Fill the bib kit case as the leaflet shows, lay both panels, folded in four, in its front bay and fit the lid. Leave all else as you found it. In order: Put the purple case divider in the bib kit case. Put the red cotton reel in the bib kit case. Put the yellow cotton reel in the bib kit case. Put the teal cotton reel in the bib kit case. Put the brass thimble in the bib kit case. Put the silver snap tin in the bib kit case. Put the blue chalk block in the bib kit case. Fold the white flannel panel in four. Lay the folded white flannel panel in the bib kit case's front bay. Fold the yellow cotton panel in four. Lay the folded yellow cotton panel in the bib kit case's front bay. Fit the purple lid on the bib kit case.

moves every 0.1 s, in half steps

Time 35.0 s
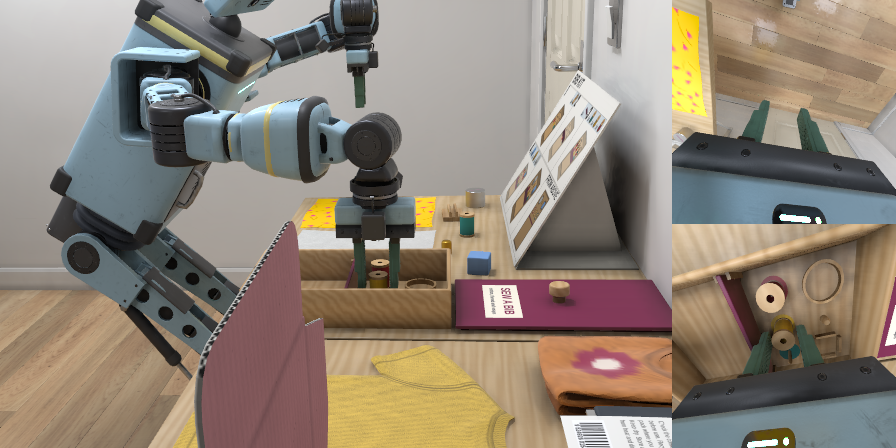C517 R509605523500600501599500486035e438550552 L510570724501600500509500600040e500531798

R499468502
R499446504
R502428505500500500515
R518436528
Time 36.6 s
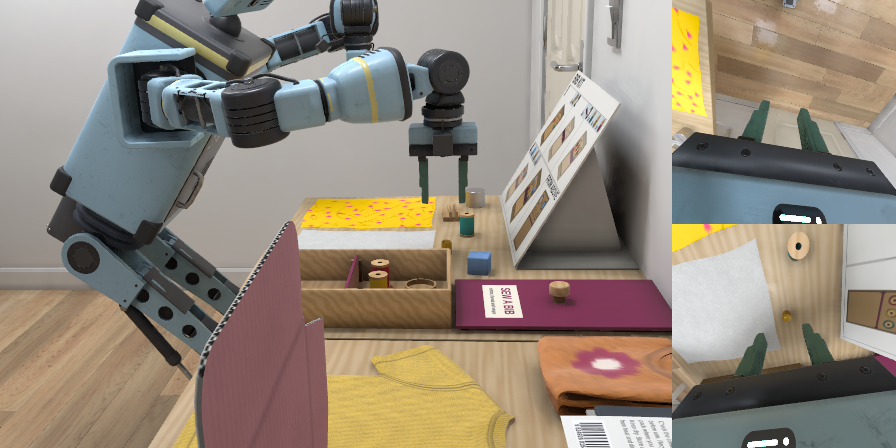C517 R542589579500600501599500486050e465546565 L510570724501600500509500600040e500531798

R558500588
R552502582
R544506568
R528514546
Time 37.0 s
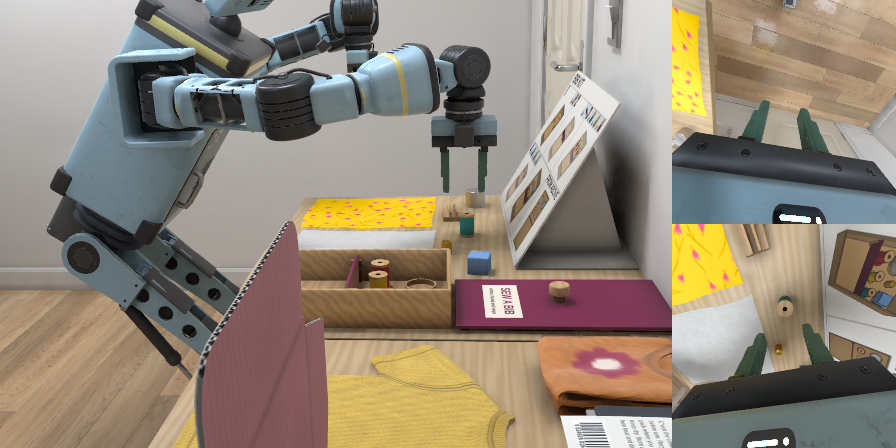C517 R552590596500600501599500487050e478546576 L510570724501600500509500600040e500531798

R514524526
R505520510
R501510504
hold
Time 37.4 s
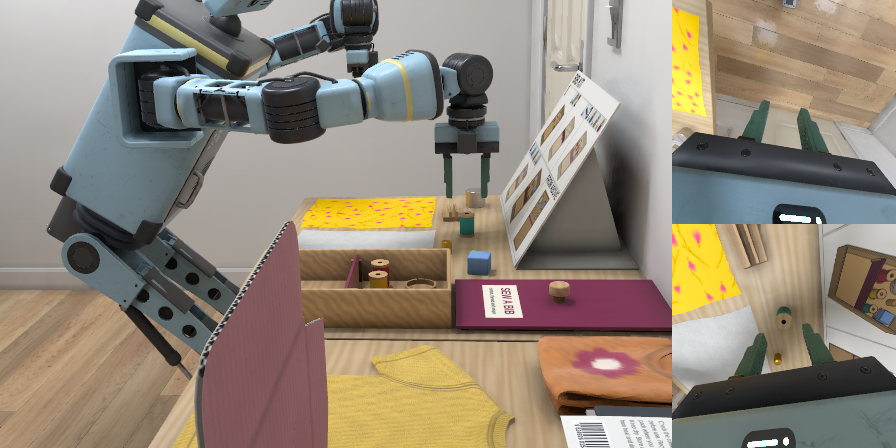C517 R553594598500600501599500487050e480547578 L510570724501600500509500600040e500531798

hold
hold
R497520501
R497538501
R497546501
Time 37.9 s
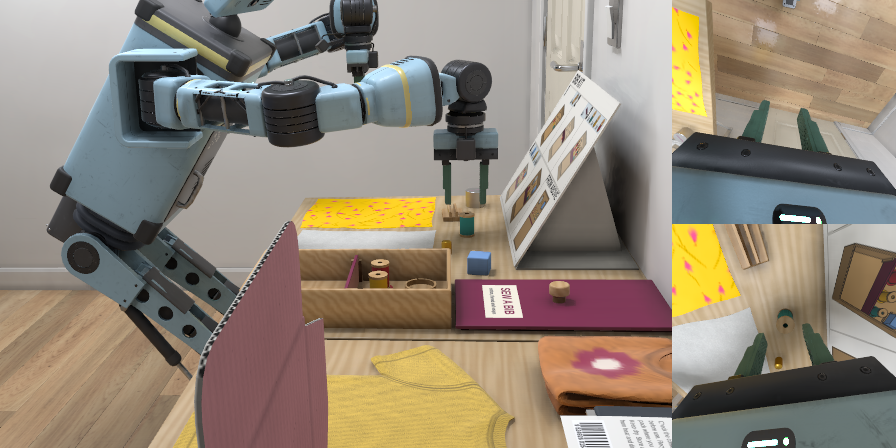C517 R553598599500600501599500487050e479549578 L510570724501600500509500600040e500531798

R497542501
R498538499
R501530498
R500518500
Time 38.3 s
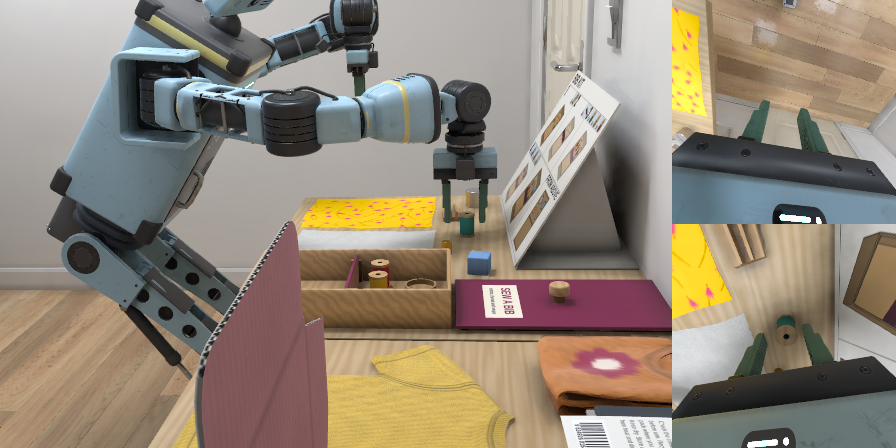C517 R553606598500600501599500486050e479553577 L510570724501600500509500600040e500531798

hold
hold
R500500500500500500460
R500500500502500501460
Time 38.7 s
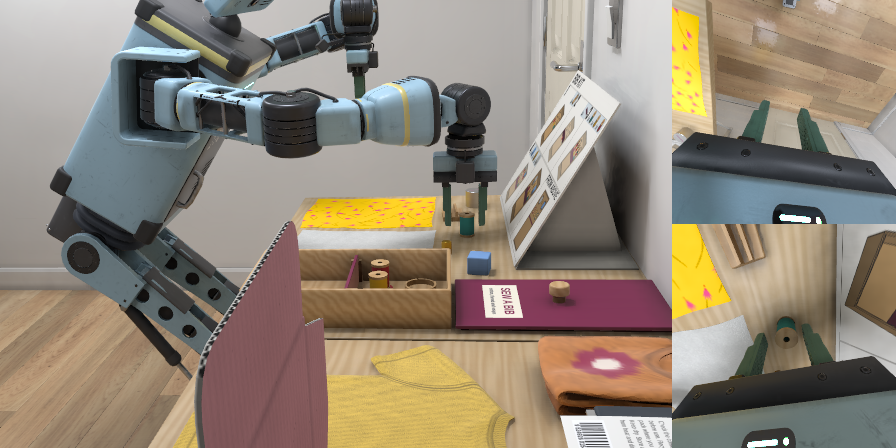C517 R553607599500600501599500487042e479553577 L510570724501600500509500600040e500531798

R500500500502500501460
R500500500500500500473
R500498500
R498482499
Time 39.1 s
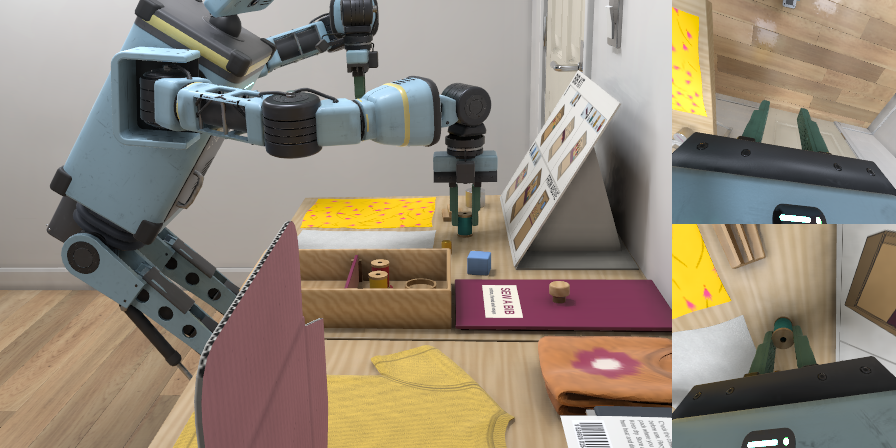C517 R553606599500600501599500487025e479553577 L510570724501600500509500600040e500531798

R497460501e501476498
R497434501e501464498
R498420495
R487430470
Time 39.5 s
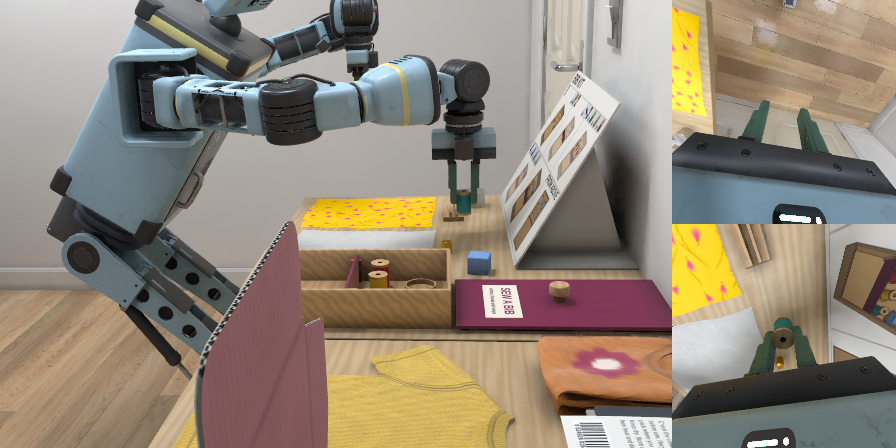C517 R552594598500600501599500487025e478547577 L510570724501600500509500600040e500531798

R474452442
R461474418
R454490407
R451498404
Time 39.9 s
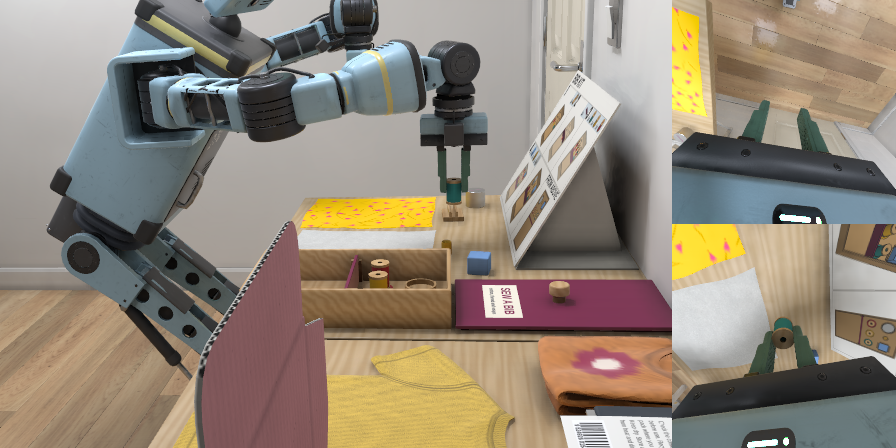C517 R545587582500600501599500486025e470545568 L510570724501600500509500600040e500531798

R451502404
R451502404
R451502404
R453502405
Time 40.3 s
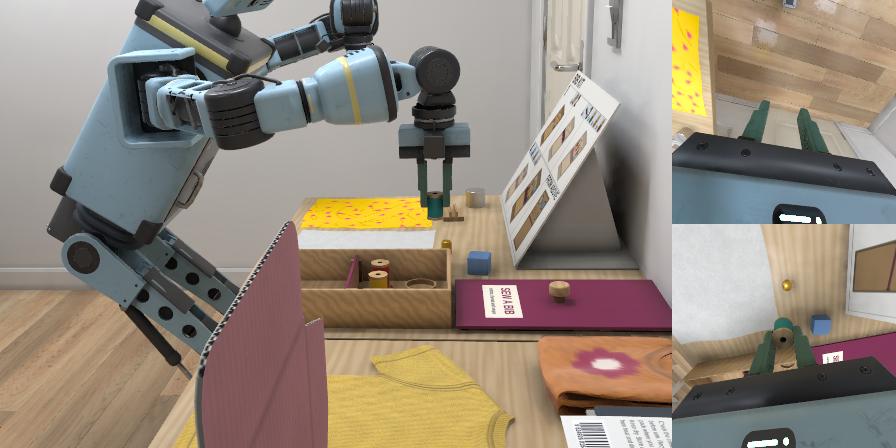C517 R534587561500600501599500487025e458545560 L510570724501600500509500600040e500531798

R456500408
R453500411
R450500414
R450500412
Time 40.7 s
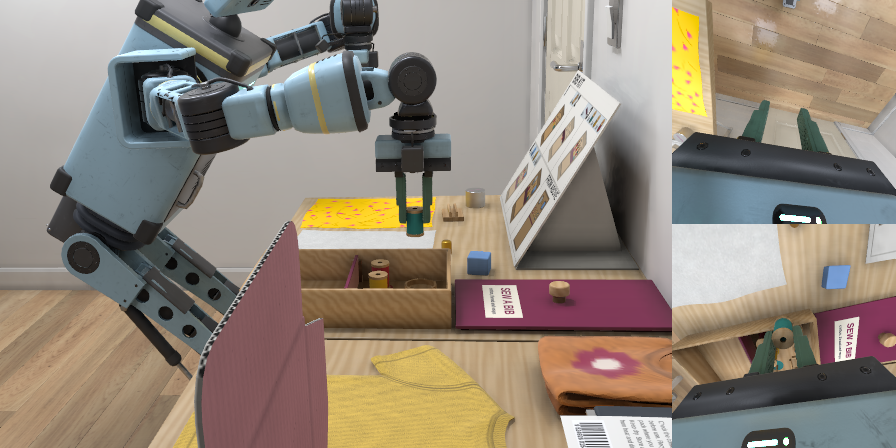C517 R524587542500600501599500487025e449546556 L510570724501600500509500600040e500531798

R451500411
R449500410
R450500412
R455502418
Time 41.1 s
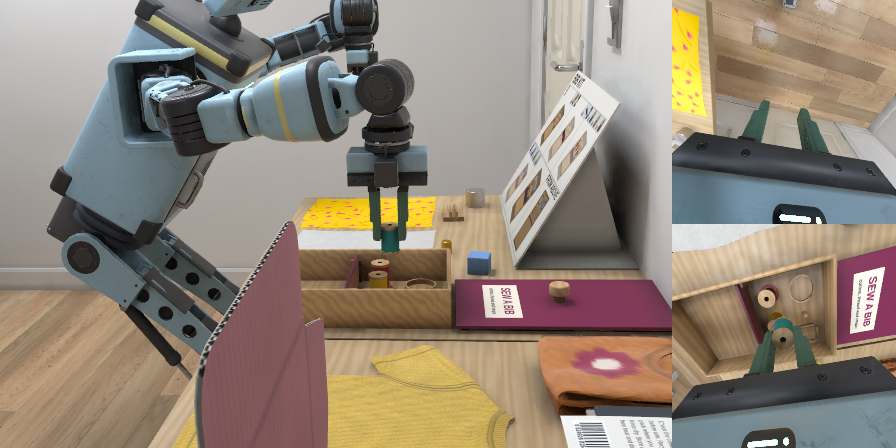C517 R513587522500600502599500487025e444545554 L510570724501600500509500600040e500531798

R463506425
R476520447
R488534473e503502499
R495538490
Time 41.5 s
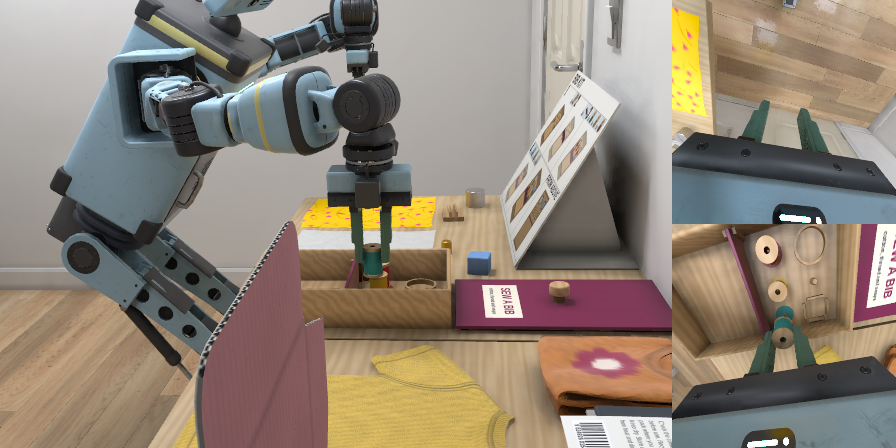C517 R507592511500600501599500487025e444546554 L510570724501600500509500600040e500531798

R499532497
R499522502
R500508500
R498502499
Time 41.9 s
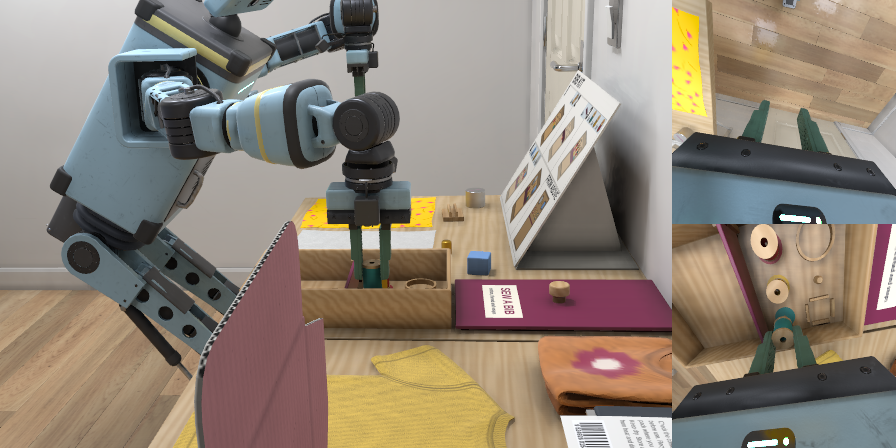C517 R507596510500600501599500487025e443547553 L510570724501600500509500600040e500531798

hold
R500500500
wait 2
R502502501
R503506499
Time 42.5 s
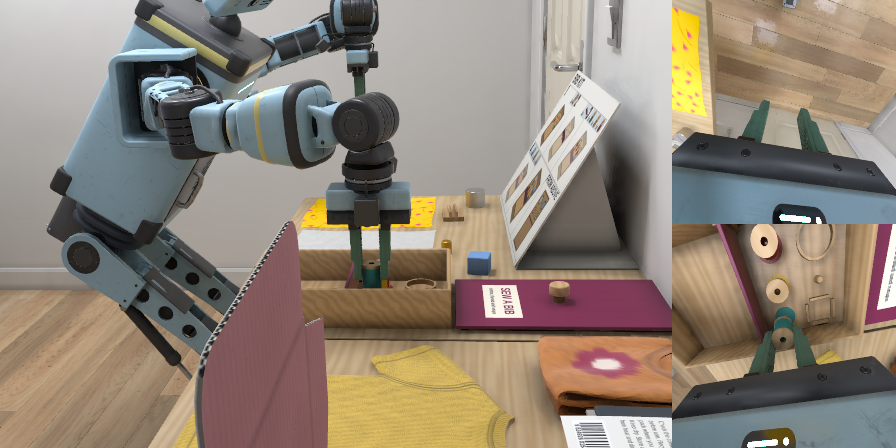C517 R507597510500600501599500487025e443547554 L510570724501600500509500600040e500531798

R503510499
R503510499
R503510499
R502512501
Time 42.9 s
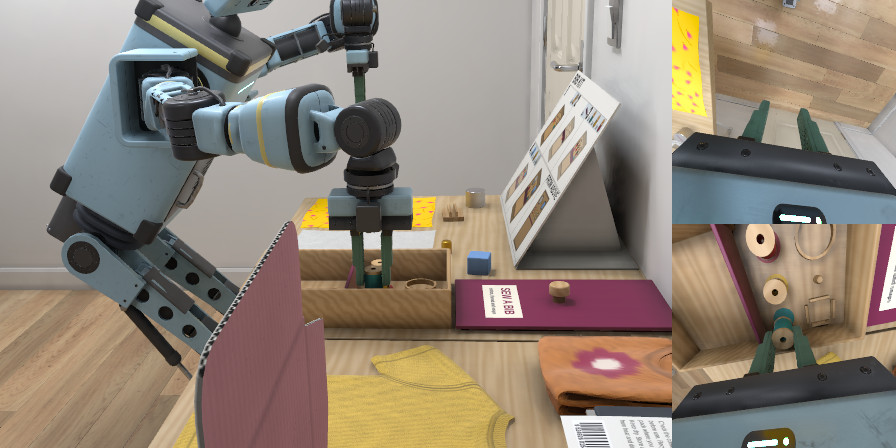C517 R507599510500600501599500487025e444548554 L510570724501600500509500600040e500531798

R500512500
R498510499
R500510500
R500510500
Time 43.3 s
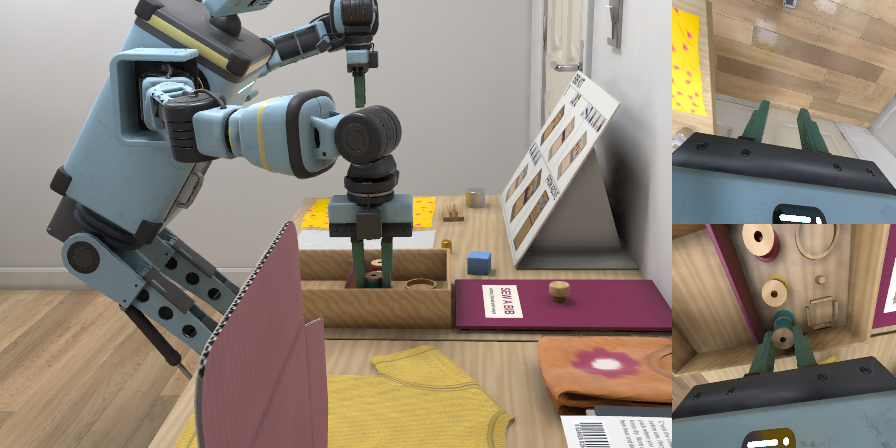C517 R507601510500600501599500487025e444549554 L510570724501600500509500600040e500531798

R500512500
R500512500
R500512500
R502512501
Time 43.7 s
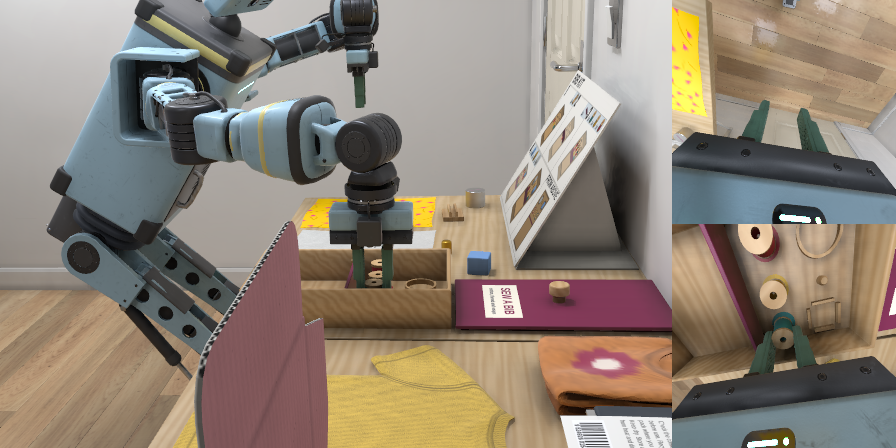C517 R507604510500600501599500487025e444550554 L510570724501600500509500600040e500531798

R502512501
R500510500
R500506500
hold
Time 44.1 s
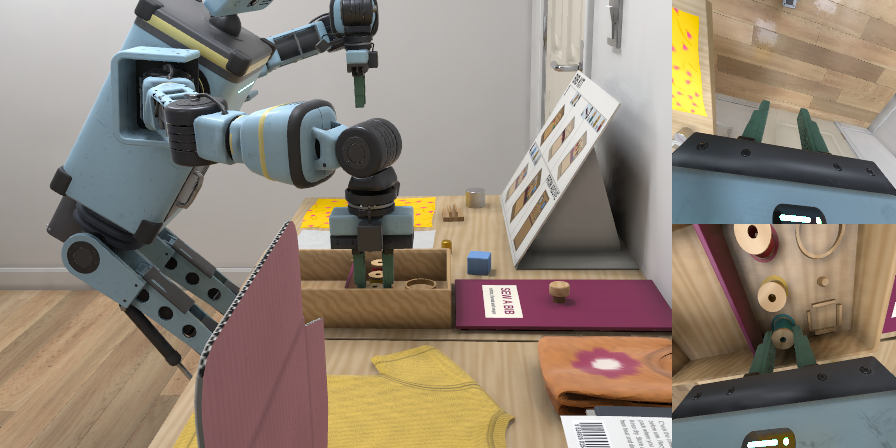C517 R507605510500600501599500486025e444550554 L510570724501600500509500600040e500531798

hold
R500502500500500500500
hold
hold
hold
R500500500
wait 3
R500500500500500500514
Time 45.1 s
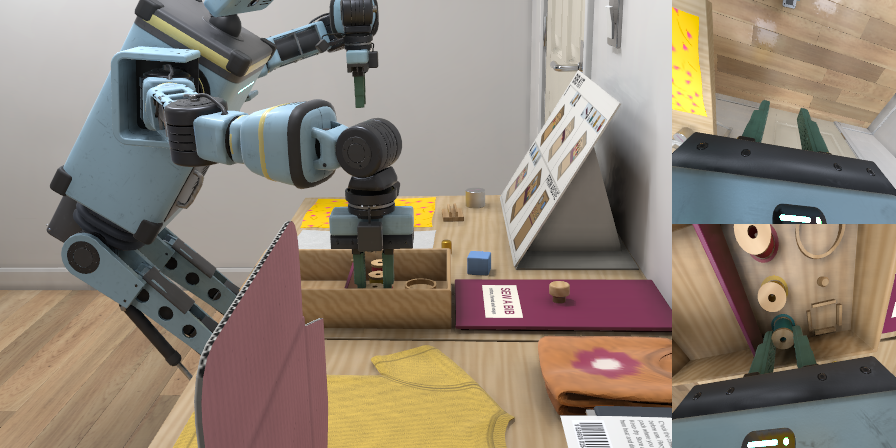C517 R507605510500600501599500487025e444550554 L510570724501600500509500600040e500531798

R500500500500500500510
hold
hold
R500498500
R500486500
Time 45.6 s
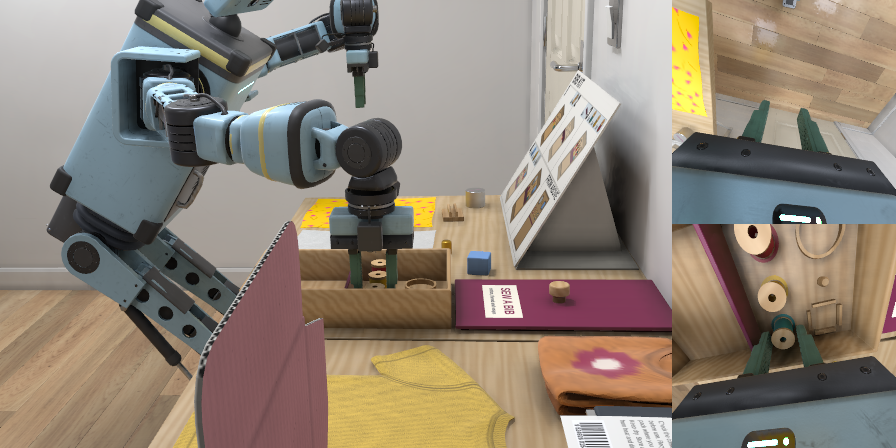C517 R507605510500600501599500487035e444550554 L510570724501600500509500600040e500531798

R500470500
R499448502
R501434509500500500505
R514442533
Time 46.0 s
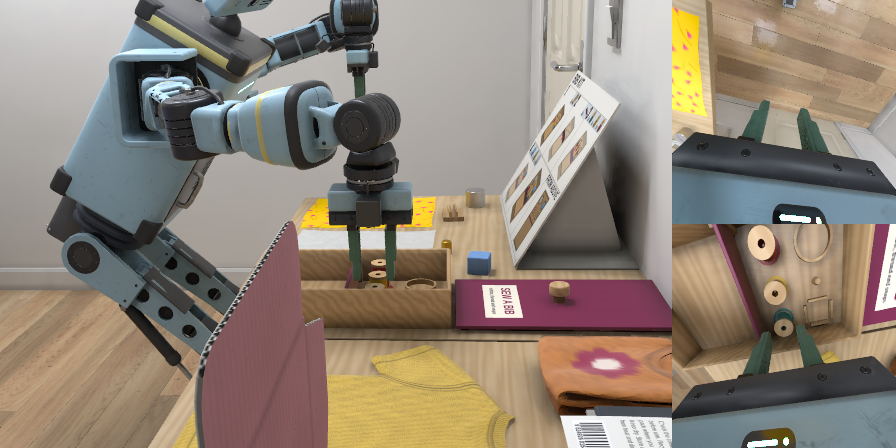C517 R507595511501600501599499487035e443547554 L510570724501600500509500600040e500531798

R531464562
R543482581
R546492586
R545498588
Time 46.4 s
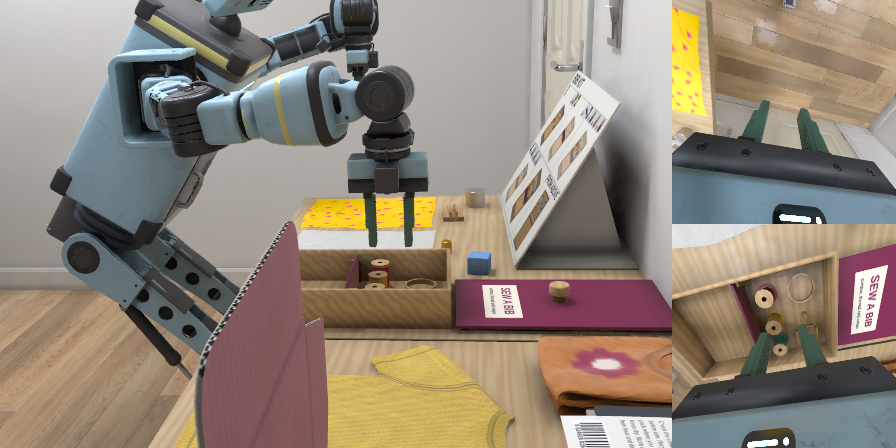C517 R516589527501600501599499486040e444546554 L510570724501600500509500600040e500531798

R546502586
R547502584
R548502585
R549500589e543496517
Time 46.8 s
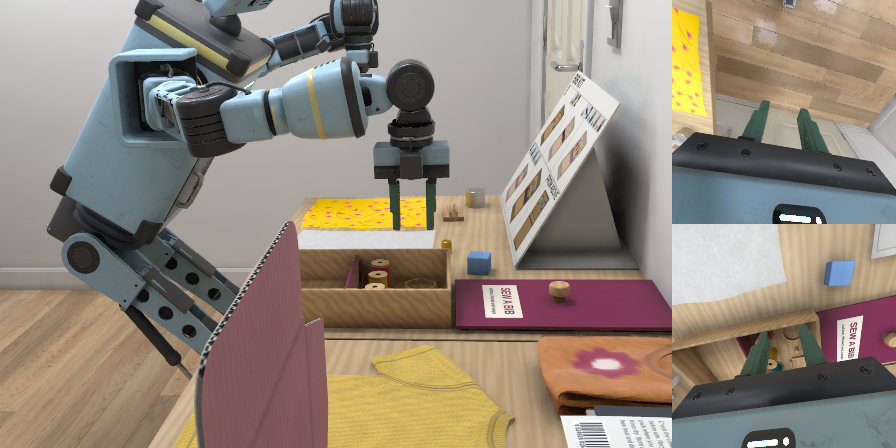C517 R526590545500600501599500486040e450547556 L510570724501600500509500600040e500531798

R550502592e546494520
R548504591
R547508589
R542506580
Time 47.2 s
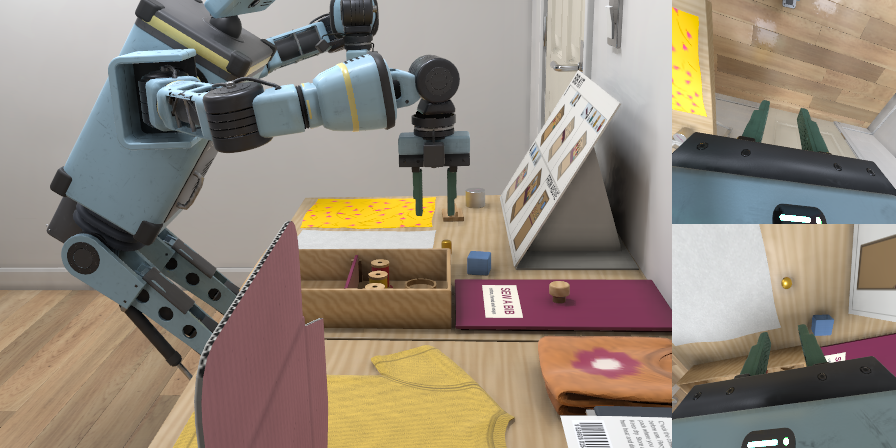C517 R536591565500600501599500486040e460547561 L510570724501600500509500600040e500531798

R533504569
R520510545
R512518521
R506516508
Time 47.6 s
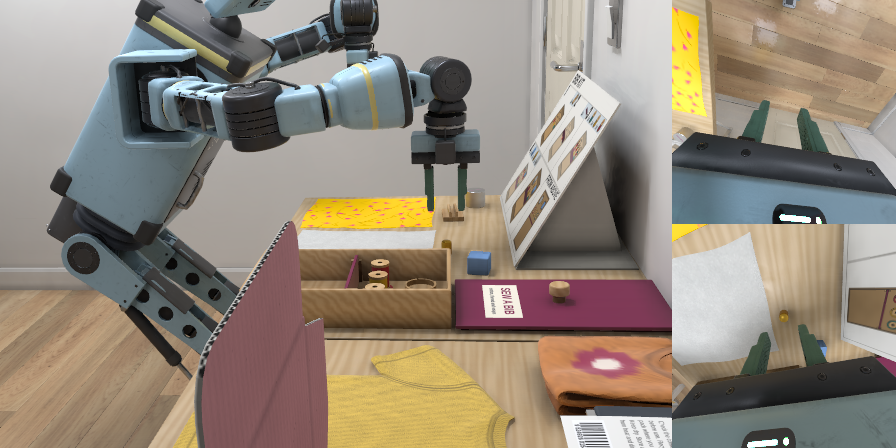C517 R541593576500600501599500487040e465548565 L510570724501600500509500600040e500531798

R501508503
hold
hold
hold
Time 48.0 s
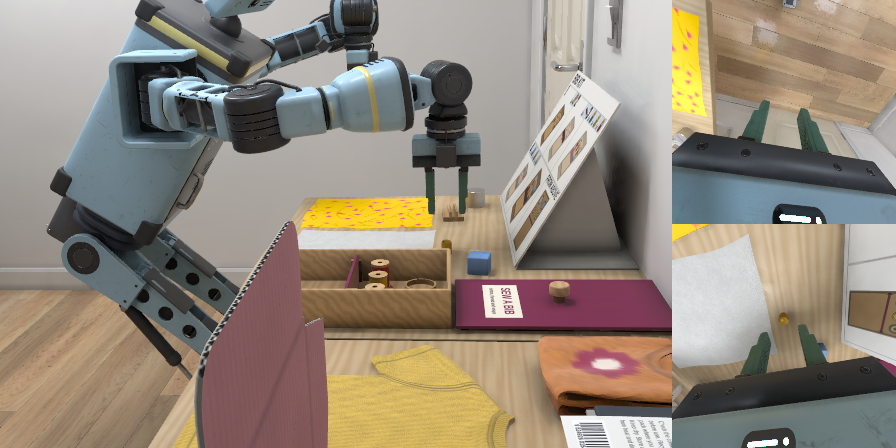C517 R542594576501600501599500486040e466548565 L510570724501600500509500600040e500531798

R494514494
R491528490
R492542493
R496550499
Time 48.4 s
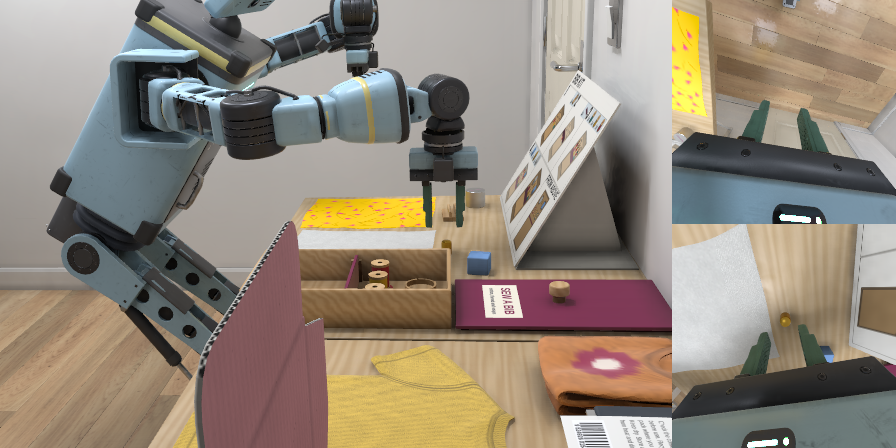C517 R540601575500600501599500487040e464550564 L510570724501600500509500600040e500531798

R498548499
R498542499
R500534500
R500530500
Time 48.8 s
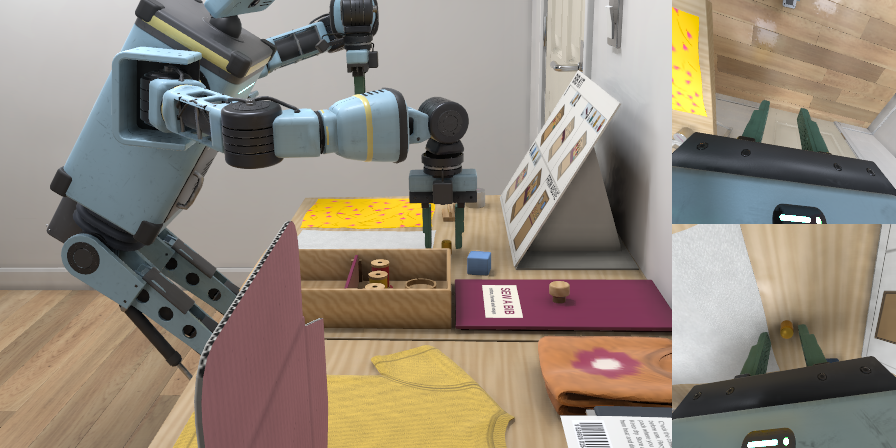C517 R540609575500600501599500486040e463554564 L510570724501600500509500600040e500531798

hold
R500506500
R500500500
R500500500499500502460
hold
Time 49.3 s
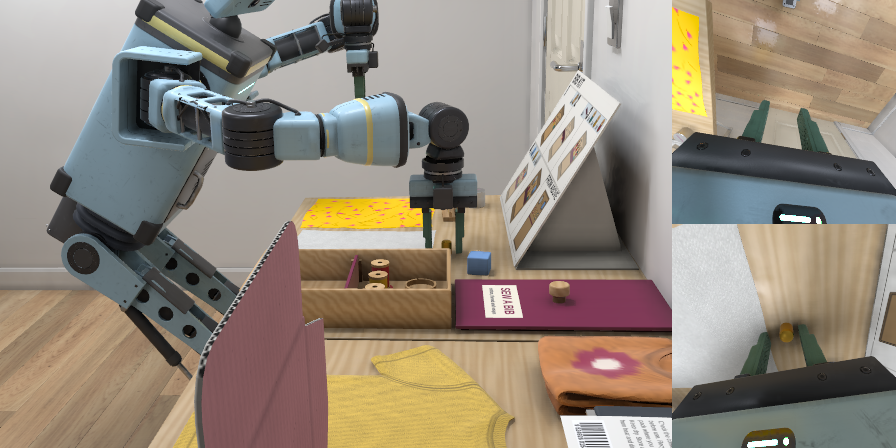C517 R540611575500600501599500486039e464555564 L510570724501600500509500600040e500531798

R500500500500500500500
hold
hold
hold
R500490500
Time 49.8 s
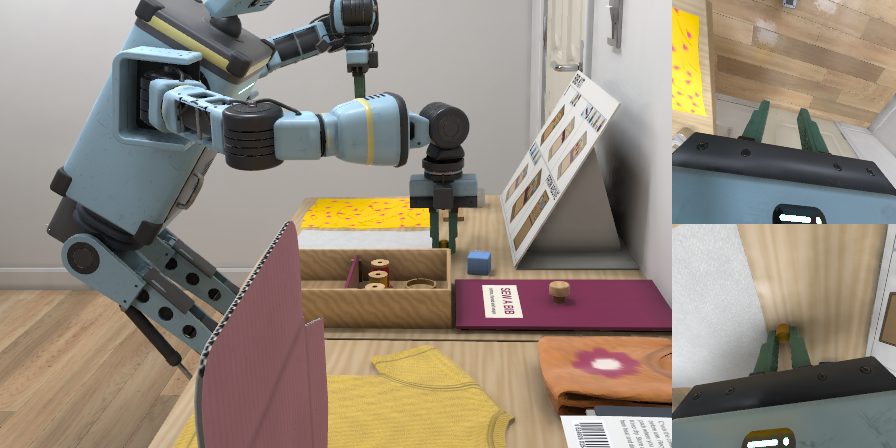C517 R540611575500600501599500486017e464555564 L510570724501600500509500600040e500531798

R502470501
R503446499
R503426497
R496424482
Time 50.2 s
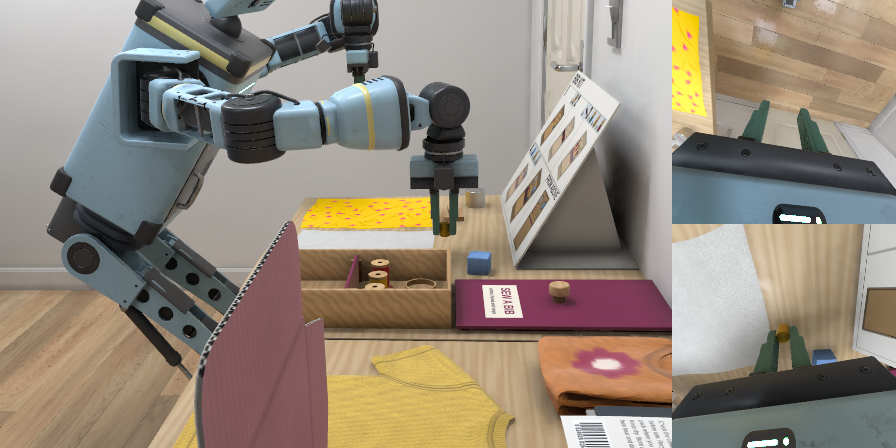C517 R540600574500600501599500486017e464551564 L510570724501600500509500600040e500531798

R484440454e482472490
R475464427e474476482
R471488413
R470500405
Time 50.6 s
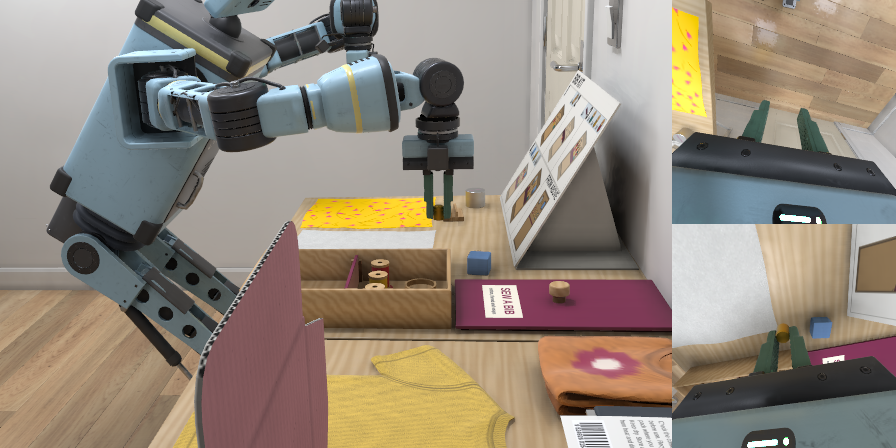C517 R536592561500600501599500486017e459547561 L510570724501600500509500600040e500531798

R471496401
R470494398
R470496398
R470498400
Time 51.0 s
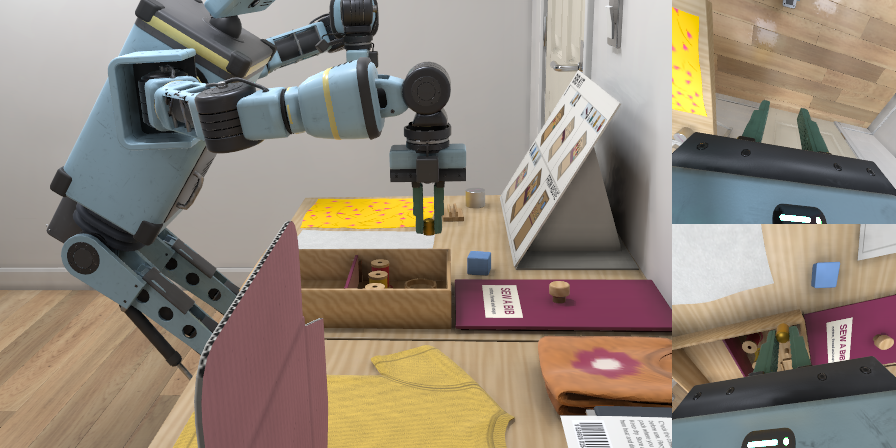C517 R529591539500600501599500486017e456546559 L510570724501600500509500600040e500531798

R468496404
R473502420
R482516443
R491532465
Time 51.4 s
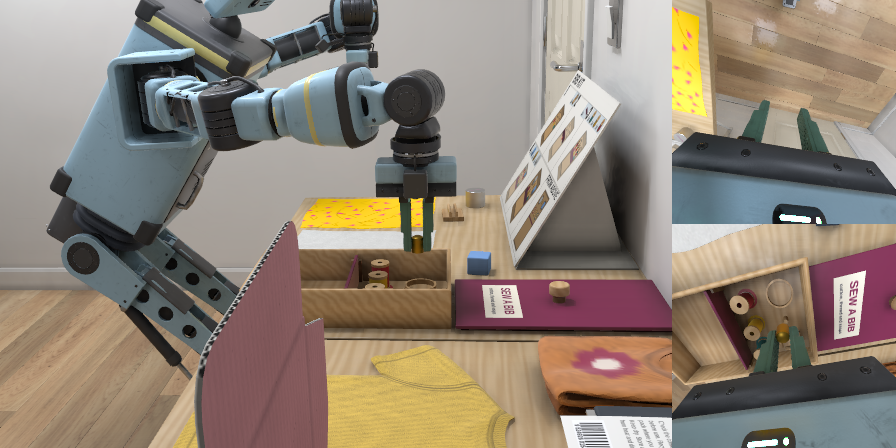C517 R524592521500600501599500486017e458546560 L510570724501600500509500600040e500531798

R496544486
R500548500
R499542502
R499528502
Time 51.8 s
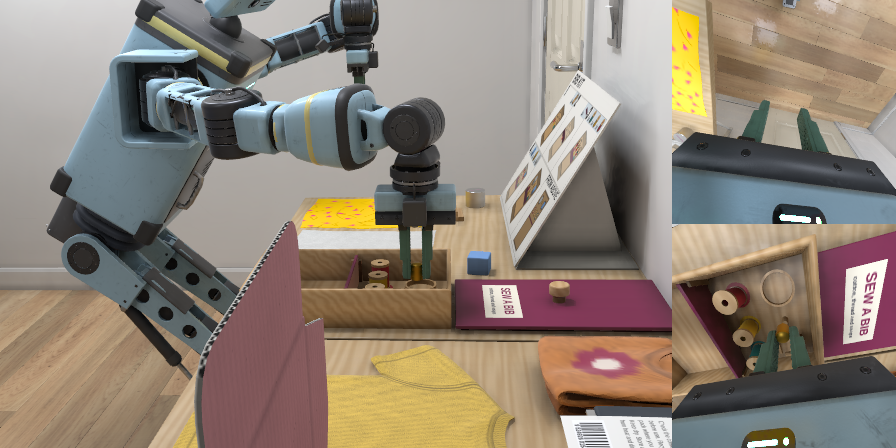C517 R523601520500600501599500487017e457549560 L510570724501600500509500600040e500531798

R500514500
R500506500
hold
hold
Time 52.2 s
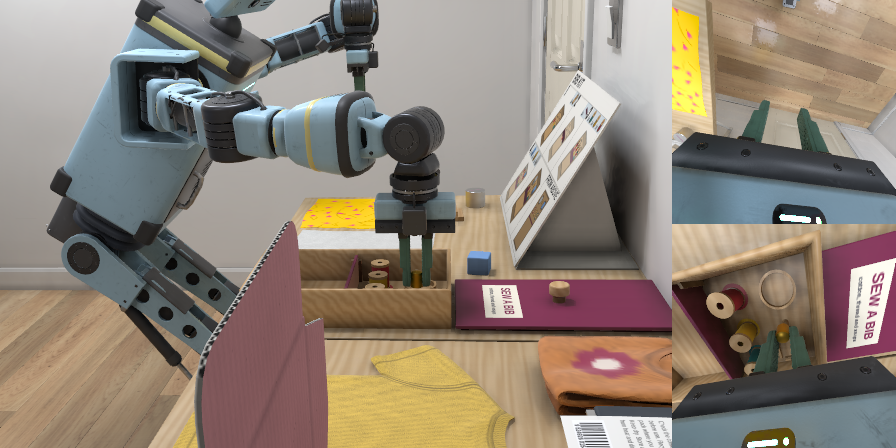C517 R523603520500600501599500486017e457550560 L510570724501600500509500600040e500531798

hold
R502500501
R506502502
R508506503
R504508501
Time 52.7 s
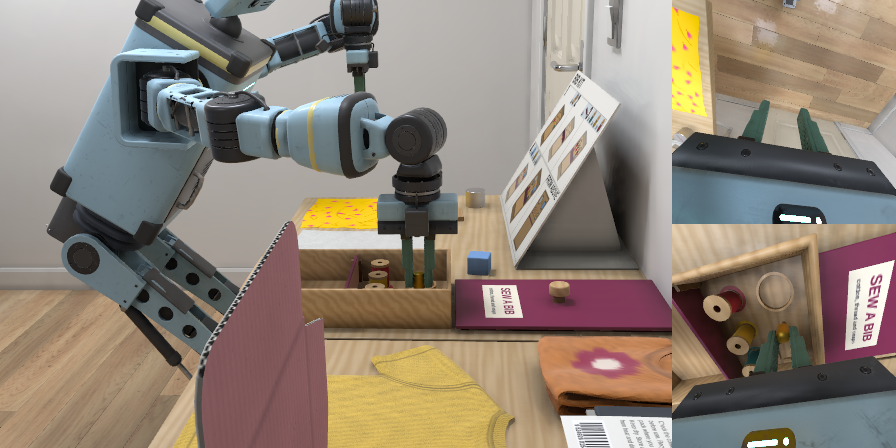C517 R524604520500600501599500486017e458550560 L510570724501600500509500600040e500531798

R500510500
R500512500
R500512500
R502512501
